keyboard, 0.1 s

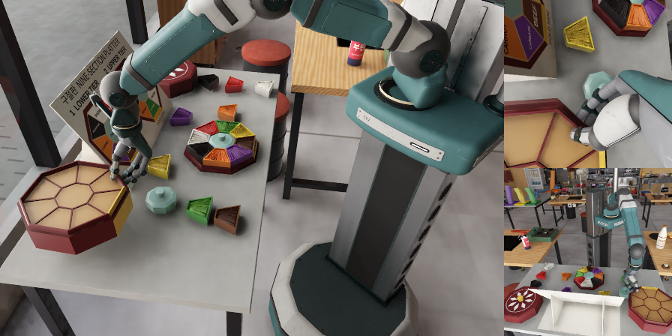R -292 664 702, -48 80 -36, 64 60 48, 13, tips 16 29 125, 22 56 125, 5 58 126. Base. Camera 793, 2 67 75, 100 -3 0

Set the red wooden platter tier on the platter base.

> d16 r11 w3 x13
